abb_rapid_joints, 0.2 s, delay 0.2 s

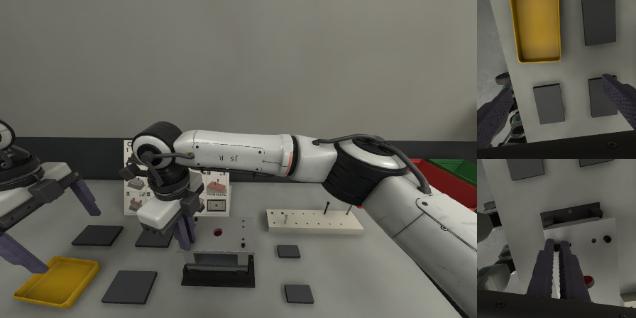R joints 96 -8 -86 78 -84 94 -162, 388 120 158, 0 0 -100, 93 -36 0, 9. L joints 133 75 -124 110 -78 93 -60, 393 394 179, 0 0 -100, 100 -4 0, 128. Torso joints 394. Base. Camera 160 -1 526, 86 -1 -51, -1 -100 0
T_ROB_R: MoveAbsJ [96.4,-8.1,-86.2,78.3,-84.4,94.2,-162.1], vmax, fine, tool0;
T_ROB_R: g_MoveTo 8.8;
T_ROB_L: MoveAbsJ [132.6,75.1,-124.2,109.8,-77.9,93.3,-60.1], vmax, fine, tool0;
T_ROB_L: g_MoveTo 128.0;
Set_torso [393.8];
Set_base [0.0,0.0,0.0];

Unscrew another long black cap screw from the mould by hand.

T_ROB_R: g_MoveTo 23.8;
Set_base [0.1,0.0,0.0];
